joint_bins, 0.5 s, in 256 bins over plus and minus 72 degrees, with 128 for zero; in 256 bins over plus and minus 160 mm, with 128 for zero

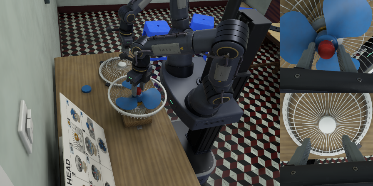R joints -18 10 -18 121 -22 51 14, 357 -233 932, 1 0 -100, 1 -100 0, 59. L joints -7 21 23 111 -28 64 -10, 375 94 969, -1 -1 -100, -82 -57 2, 41. Torso joints 479. Base. Camera 623 794 1678, -25 -67 -70, -96 27 9

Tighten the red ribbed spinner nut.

128 128 128 128 128 128 128 138 128 128 128 128 127 128 129 77 128 128 128 128
